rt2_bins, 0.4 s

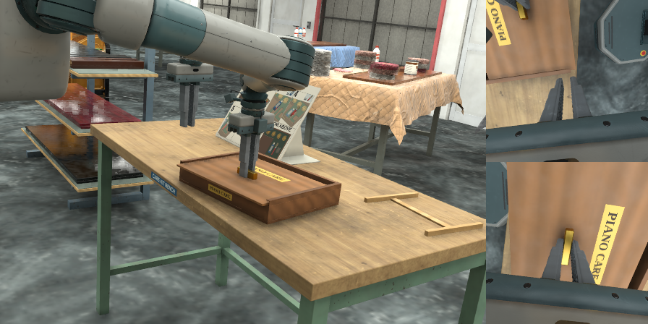R 656 -90 71, 0 0 -100, 100 -1 0, 16. L 573 86 181, 0 0 -100, -100 0 0, 14. Base. Camera -357 -1134 526, 66 70 -28, 74 -67 9

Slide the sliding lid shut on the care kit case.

0 136 127 129 128 128 128 254 128 128 128 128 128 128 227 128 128 128
